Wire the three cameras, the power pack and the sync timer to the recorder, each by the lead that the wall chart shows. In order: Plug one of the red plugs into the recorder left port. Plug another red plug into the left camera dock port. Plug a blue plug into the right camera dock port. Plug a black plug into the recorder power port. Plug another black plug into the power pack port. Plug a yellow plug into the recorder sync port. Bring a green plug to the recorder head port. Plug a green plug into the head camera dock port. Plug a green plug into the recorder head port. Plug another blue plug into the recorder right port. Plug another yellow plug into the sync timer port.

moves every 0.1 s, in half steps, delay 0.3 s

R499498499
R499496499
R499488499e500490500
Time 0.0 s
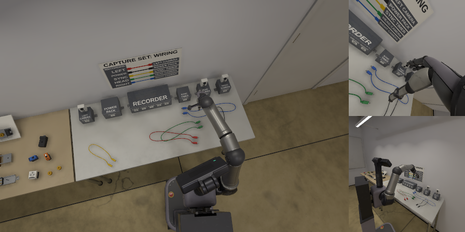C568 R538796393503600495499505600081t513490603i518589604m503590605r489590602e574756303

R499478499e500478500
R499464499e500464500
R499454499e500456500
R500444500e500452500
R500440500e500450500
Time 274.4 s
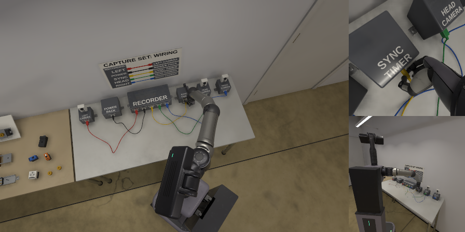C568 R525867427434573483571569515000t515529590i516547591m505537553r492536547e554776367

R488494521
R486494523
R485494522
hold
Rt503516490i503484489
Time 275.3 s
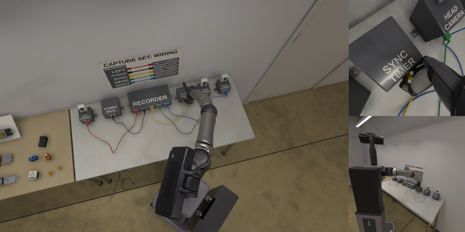C568 R524867430433573482571569515000t514534588i516545591m505538553r492536547e550778368

R500492506i504484488
R500498500t503509495i502491492m500499502r500500502
R501504493t502497501i500503498m500499503r500498505
R504506490t501489502i498513500m500499509r500498506
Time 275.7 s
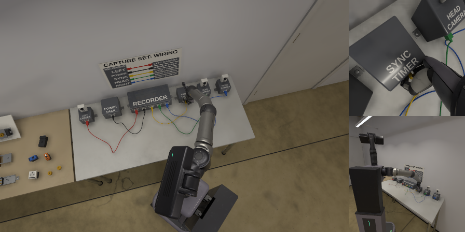C568 R523867430434573482571569515000t513535589i516543592m505538552r492536547e550778368

R505504489t500487503i498514500m500499506r500498506
R505500489494498497500t500487502i498511500m500500506r500500504
R504496490491496497500t500495500i500504500m500500504
R504492493491496497500t500500499m500500505
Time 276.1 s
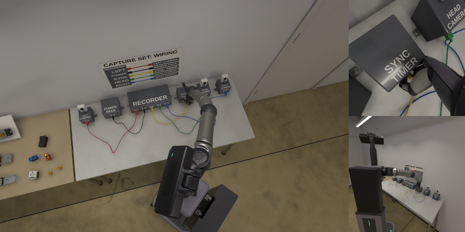C568 R524868429433573483571569515007t514526591i515554591m505537557r492534553e552777368

R506490494i500499500m500501506
Rm500501505
Rm500500501
Rm500499498
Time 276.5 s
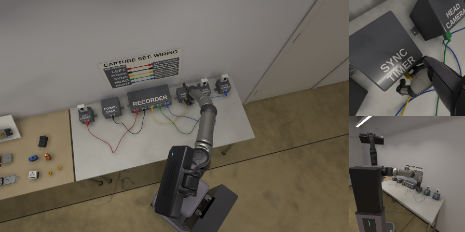C568 R525867428435573478572568513013t514522591i514558591m505537563r492534555e551778368

R500498497
Rm500500498
Rt500503500i500496500
R501494499t500504500
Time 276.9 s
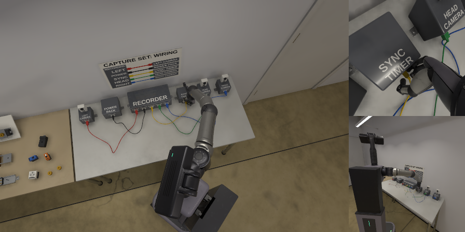C568 R526867428435573478572568513012t514522591i514557591m505536563r492534555e552777368

R503492497t500504500i500495500
Ri500495500
Rt500502500i500495500
Ri500495500
R500498500t500502500i500495500
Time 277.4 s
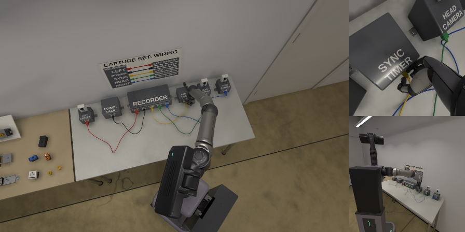C568 R526866428435573478572568513005t514526591i515552592m505537562r492534555e552777367

R497498503t501501499i501497499
R494498506t501508495i502491494m500500498r500500498
R493496507t502515491i503486489m500500497
R493496510t503517490i504484488r500500497
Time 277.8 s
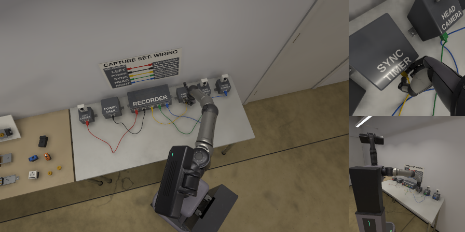C568 R526866428435573478572568513003t514527591i515548593m505537562r492534555e552777367

Rt503517491i503483489m500500497
Rr500500498
Ri504483489m500500497r500500498
Rt504516491r500500498
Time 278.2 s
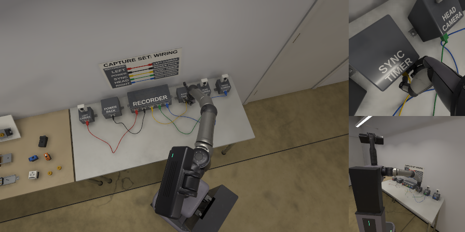C568 R526866428435573478572568513000t513529589i516547591m506537559r492534552e551778368

hold
Ri504483488m500500498r500500498
R496498502
R497498497
R498498493m500500498r500501498
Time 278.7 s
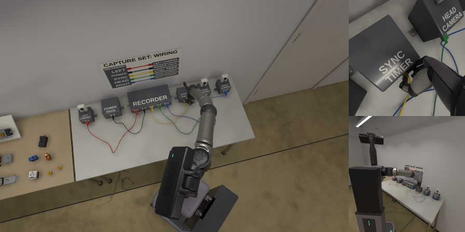C568 R526866428435573478572568513000t513530589i515547591m506537556r492534550e551778368

R498498490
R498498490
hold
Rm500501499r499501500
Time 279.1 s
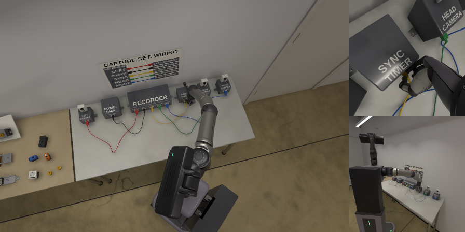C568 R526866428435573479572568513000t514529589i515547591m506537553r492535547e552777368

hold
hold
Rt501509496i502491495
Rt499500500i500499500m500499500r501499500
Rt500498500i500501500
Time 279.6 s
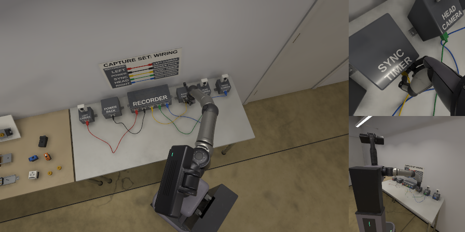C568 R526866428435573479572568513001t515529589i515547591m506538552r491536547e553776367

Rt500497500i499502500
Rt500496500i499503499
Rt499493500i498508499m500500503r500500502
Rt499496500i498508499m500500505r500499505
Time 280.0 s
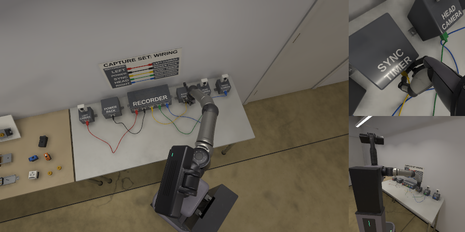C568 R526866427435573478572568513004t515527590i516549592m506537552r492535547e553776367

Rt499498501i499505500m500499506
Rm500499506r500499505
Ri500499500m500500505r500500504
R503492500i500499500
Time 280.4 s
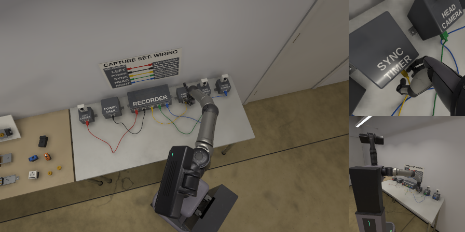C568 R526866427435573478572568513013t514522590i514557591m506536557r492534551e553776367

R509484505
R519474507
R527464504
R535454484501500496500
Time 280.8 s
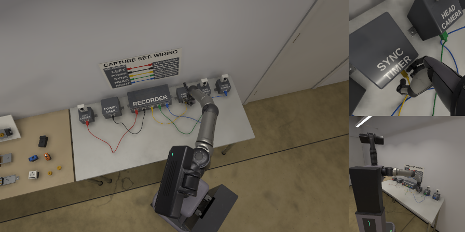C568 R527865427435573478572568513012t514522591i514557591m506536562r492534555e553776367

R537446452503500489500
R534444424503500486500
R526446412504500484500
R519452422505500486500
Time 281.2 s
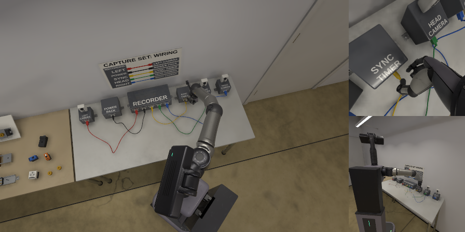C568 R532858426437575479574566514012t514522591i514557591m506536562r492534555e562771365

R514462436504498487500
R509474456503500491500
R504486476
hold
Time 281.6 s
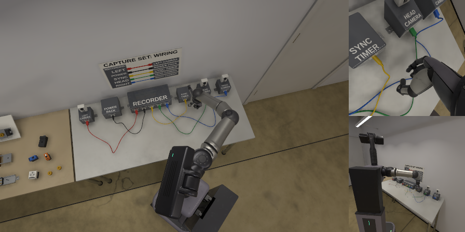C568 R537850412444581481579559516012t514522591i514557591m506536562r492534555e580771354

hold
hold
hold
hold
R497500497
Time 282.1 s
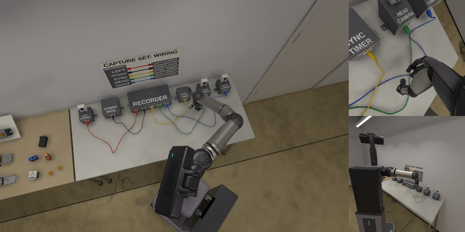C568 R537848409445581482580558516012t514522591i514557591m506536562r492534555e582771352

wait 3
R501480487t500496500i500505500
R504460476t499488500i499513500
R509438462t499485506i498520509e539500460
R510426452t499484511i498519513e540494455
R512420447499498499500t502486511i500511510e541498448
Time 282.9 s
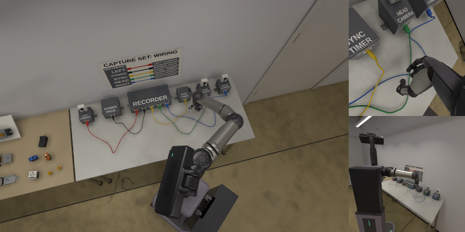C568 R537846407445582482580558516020t514517591i514562591m506536562r492534555e584771350

R512422450t500492507e537502450
R508434460e529504458
R504452467t499499501e519502471
R500472480e511500483
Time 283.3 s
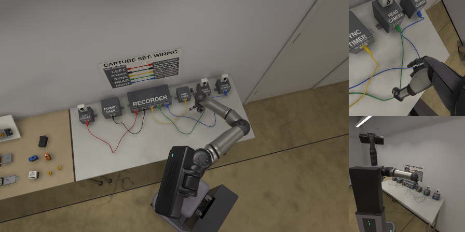C568 R540833399445582481580557516047t514499603i513581604m506536562r492534555e592771341

R498488490e505500491
Re501500499
hold
hold
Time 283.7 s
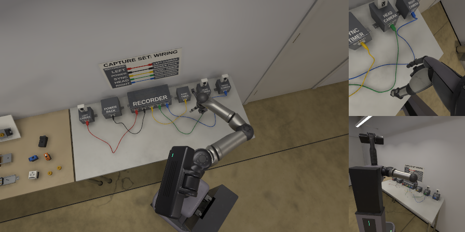C568 R540826395445582481580557516048t513498604i513581605m506536562r492534555e594771337

hold
R499498499
hold
hold
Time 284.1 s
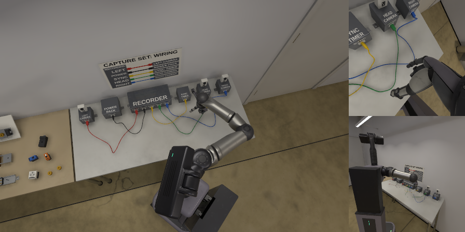C568 R540826395445582481580557516048t513498604i513581605m506536562r492534555e594771337

R497498500
hold
hold
hold
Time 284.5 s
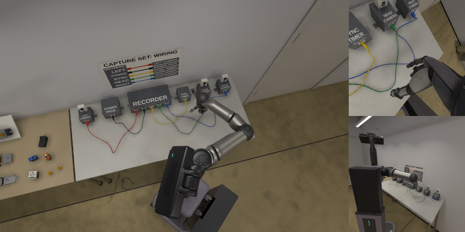C568 R540826395446582481580557516048t513498604i513581605m506536562r492534555e594771337

hold
hold
